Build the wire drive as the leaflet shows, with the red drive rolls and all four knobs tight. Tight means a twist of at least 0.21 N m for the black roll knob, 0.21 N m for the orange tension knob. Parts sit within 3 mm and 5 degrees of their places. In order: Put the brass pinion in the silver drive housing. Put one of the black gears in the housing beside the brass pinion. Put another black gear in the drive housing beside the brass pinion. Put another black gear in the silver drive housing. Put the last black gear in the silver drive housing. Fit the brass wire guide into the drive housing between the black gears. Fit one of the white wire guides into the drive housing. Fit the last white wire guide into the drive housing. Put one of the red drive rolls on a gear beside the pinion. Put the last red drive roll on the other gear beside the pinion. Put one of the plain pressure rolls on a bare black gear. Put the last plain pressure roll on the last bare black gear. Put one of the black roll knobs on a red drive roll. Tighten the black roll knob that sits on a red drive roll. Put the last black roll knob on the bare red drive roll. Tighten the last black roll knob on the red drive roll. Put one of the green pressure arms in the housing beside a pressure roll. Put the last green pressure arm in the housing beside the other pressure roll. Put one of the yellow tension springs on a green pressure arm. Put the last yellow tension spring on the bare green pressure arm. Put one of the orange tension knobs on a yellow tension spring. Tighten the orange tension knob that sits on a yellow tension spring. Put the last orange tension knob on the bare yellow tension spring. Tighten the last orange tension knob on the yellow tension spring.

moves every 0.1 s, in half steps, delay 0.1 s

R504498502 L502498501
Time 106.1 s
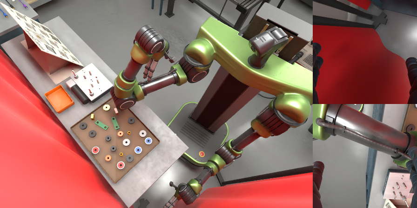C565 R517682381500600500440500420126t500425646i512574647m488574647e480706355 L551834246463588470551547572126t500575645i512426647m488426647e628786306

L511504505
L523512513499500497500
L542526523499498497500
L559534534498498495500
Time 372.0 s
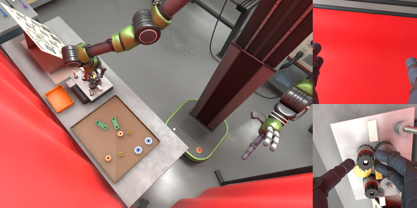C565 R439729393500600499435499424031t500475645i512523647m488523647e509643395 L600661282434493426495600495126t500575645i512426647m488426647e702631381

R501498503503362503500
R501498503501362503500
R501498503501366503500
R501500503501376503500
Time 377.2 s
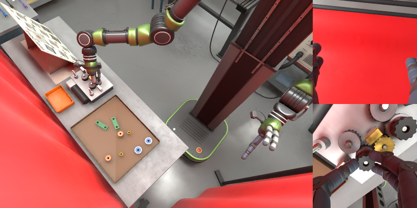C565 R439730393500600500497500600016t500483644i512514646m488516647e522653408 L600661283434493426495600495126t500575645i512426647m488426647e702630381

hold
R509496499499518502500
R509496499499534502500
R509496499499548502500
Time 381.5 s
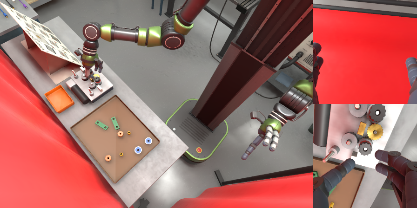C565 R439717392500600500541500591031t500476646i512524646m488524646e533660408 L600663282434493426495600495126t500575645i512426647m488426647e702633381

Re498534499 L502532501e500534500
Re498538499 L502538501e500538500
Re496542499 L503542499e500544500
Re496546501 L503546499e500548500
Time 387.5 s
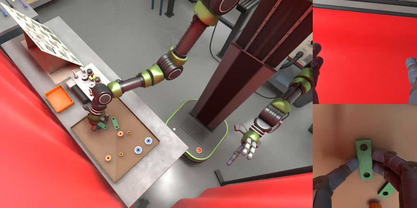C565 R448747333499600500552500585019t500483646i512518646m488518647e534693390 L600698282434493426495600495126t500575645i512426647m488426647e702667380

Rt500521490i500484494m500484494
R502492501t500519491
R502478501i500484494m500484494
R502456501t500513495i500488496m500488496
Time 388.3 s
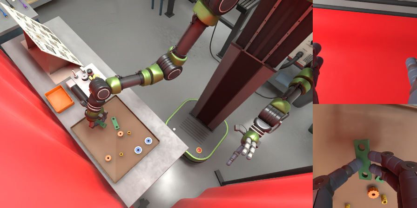C565 R448731334499600500552500586008t500488644i512513645m488513645e532692389 L600698282434493426495600495126t500575645i512426647m488426647e702667380

R488388534494448511500
R476416553490420522500t500518491m500489496
R472450564487404536500
R471476568487400546500
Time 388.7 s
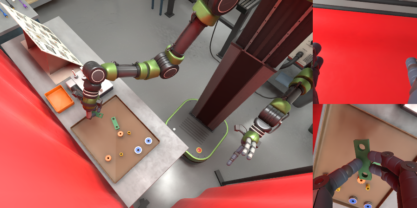C565 R445715341489599493515508599008t500488644i512513645m488513645e528691392 L600698282434493426495600495126t500575645i512426647m488426647e702667380

R473490569492400557500
R472494566500402564500
R472496564509406569500
R473496563518412573500
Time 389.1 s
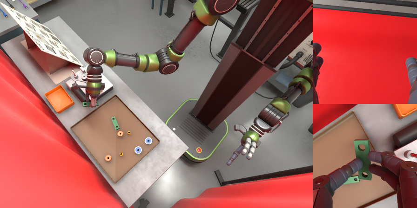C565 R439714352463590477455504589008t500488644i512513645m488513645e531693399 L600698282434493426495600495126t500575645i512426647m488426647e702667381

R474496561528416574500
R474496561541422575500
R471496562555426571500
R470494564568430565500
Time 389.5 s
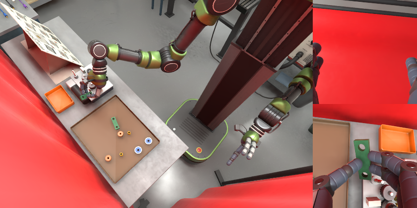C565 R433713363439574471427461555008t500488644i512513645m488513645e534695402 L600698282434493426495600495126t500575645i512426647m488426647e702667380

R469494563580436555500
R468492565588440545500t500519490i500490497
R466492564597444533500
R466492564603446522500
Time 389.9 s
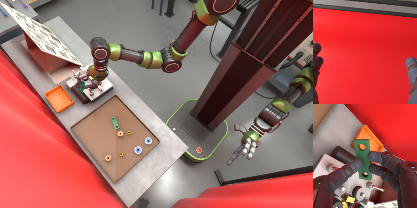C565 R427712374428566480433426498009t500488644i512513645m488513645e534694401 L600698282434493426495600495126t500575645i512426647m488426647e702667380

R464492564606450513500 L502500501
R464492564606450502500
R463490561606450490500
R464490557598448472500
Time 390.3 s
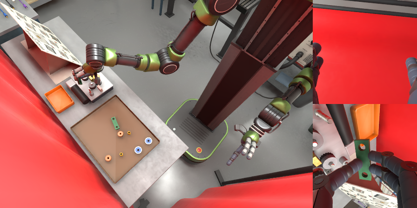C565 R421712386429570499446445437009t500488644i512513645m488513645e529692397 L600698282434493426495600495126t500575645i512426647m488426647e702667380

R467488550586448450500
R469492544570450430500
R471496538557452414500
R474504531542458409500m500490496
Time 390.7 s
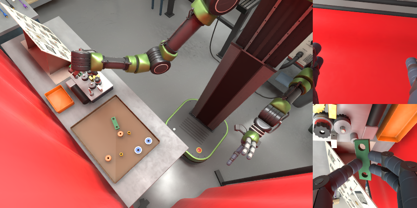C565 R416711394456588517461498408009t500488644i512513645m488513645e514683392 L600698282434493426495600495126t500575645i512426647m488426647e702667380

R478512524529464408500
R486522516517472419500
R493532512510480444500
R499536508503488469500
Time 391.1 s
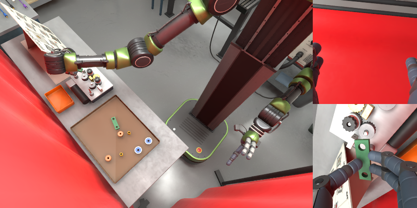C565 R413715398499597525486525404009t500488644i512513645m488513645e495666389 L600698282433493426495600495126t500575645i512426647m488426647e702667380

R504526506
R504510501499498497500
R504500499500498500500
hold
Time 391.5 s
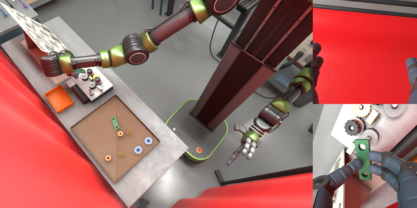C565 R414719399503597526489526404009t500488644i512513645m488513645e494664389 L600698282434493426495600495126t500575645i512426647m488426647e702667380

Rt500520489m500490497
R500500500
R499504502503500497500
R499508502506500496500
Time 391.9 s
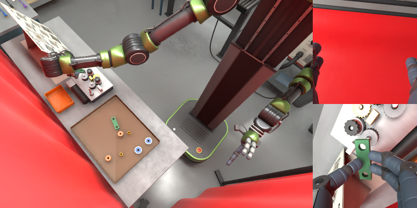C565 R413719399504596526490526404009t500488643i512514646m488514646e493663388 L600698282434493426495600495126t500575645i512426647m488426647e702667380

R500512500
R503520499
R504532499
R504538501
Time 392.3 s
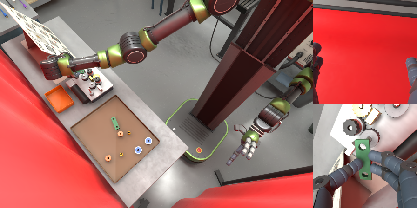C565 R413723399505596528491529405009t500488643i512514646m488514646e491660388 L600698282434493426495600495126t500575645i512426647m488426647e702667380

R502534501
R502526501
R502520501
R503516499
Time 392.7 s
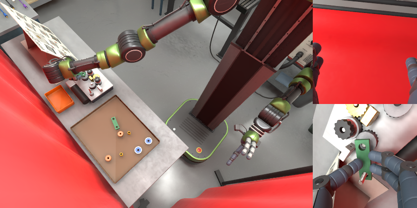C565 R413729399505596528491529405009t500488643i512514646m488514646e489657387 L600698282434493426495600495126t500575645i512426647m488426647e702667380

R503508499
hold
hold
Rt500517491i500490496m500491497
Rt500507497i500496499m500496499
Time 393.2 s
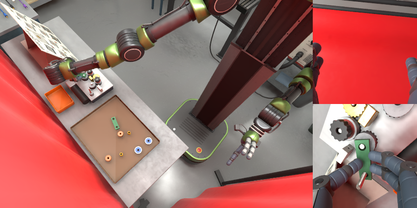C565 R413730399505596528491529405009t500488643i512514646m488514646e489656387 L600698282434493426495600495126t500575645i512426647m488426647e702667380

Rt500499500i500501500m500501500
Rt500498500i500502500m500502500
Rt500497500i500503500m500503500
Rt500496500i500504500m500504500
